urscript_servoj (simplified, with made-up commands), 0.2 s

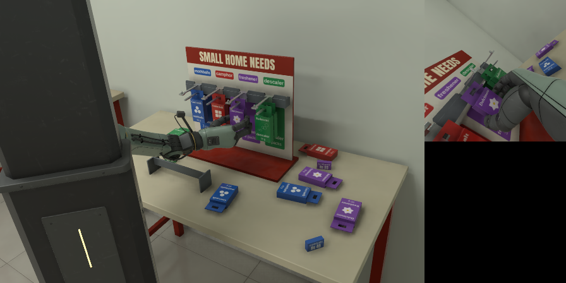R joints 49 -2 61 49 42 50, 357 -469 933, 73 -68 0, -68 -73 -1, 52, tips 19 19 149, 31 90 150, 8 90 150, -13 52 68. Torso joints 818. Base. Camera -857 -204 1522, 87 -12 -47, -18 -98 -9
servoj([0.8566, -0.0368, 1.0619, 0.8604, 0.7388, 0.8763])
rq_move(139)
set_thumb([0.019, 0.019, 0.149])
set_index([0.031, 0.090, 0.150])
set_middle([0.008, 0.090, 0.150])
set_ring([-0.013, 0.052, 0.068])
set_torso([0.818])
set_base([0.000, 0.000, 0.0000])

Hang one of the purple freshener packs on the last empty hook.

servoj([0.8552, -0.0242, 1.0482, 0.8612, 0.7397, 0.8758])
rq_move(172)
set_thumb([0.021, 0.035, 0.147])
set_index([0.030, 0.082, 0.149])
set_middle([0.007, 0.083, 0.148])
set_ring([-0.013, 0.051, 0.068])
set_base([0.000, 0.000, 0.0001])
